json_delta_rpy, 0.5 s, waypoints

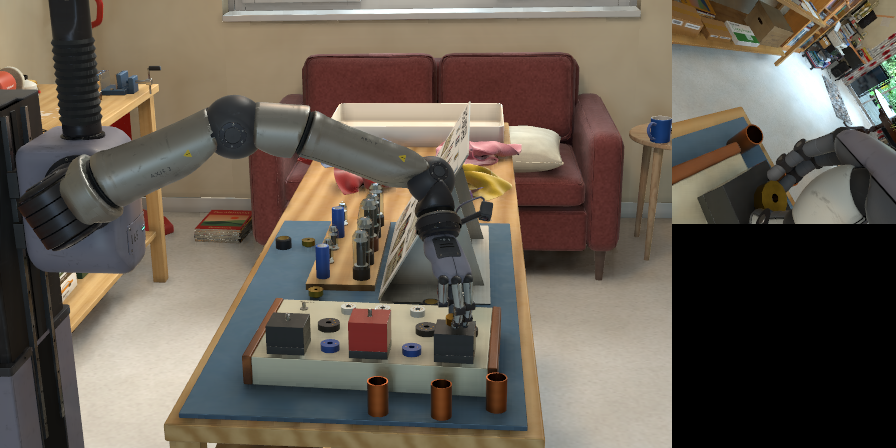R 643 -171 114, 1 -1 -100, 28 -96 2, 23, tips 12 20 105, 19 56 105, 5 56 105, -9 36 47. Base. Camera 664 -1568 718, -13 94 -31, 99 13 -3

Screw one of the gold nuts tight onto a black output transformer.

{"arm": {"position": {"x": -3.2, "y": 1.1, "z": -0.4}, "rotation": {"roll": 0.8, "pitch": 0.5, "yaw": 64.2}, "grip": 0.42, "thumb": {"thumb_x": 1.0, "thumb_y": -4.0, "thumb_z": 0.0}, "index": {"index_x": -0.1, "index_y": 6.1, "index_z": 1.0}, "middle": {"middle_x": 0.0, "middle_y": 6.0, "middle_z": 0.0}, "ring": {"ring_x": 0.0, "ring_y": -2.4, "ring_z": 7.4}}, "base": {"forward": 0.0, "left": -0.6, "turn_left": 0.0}}
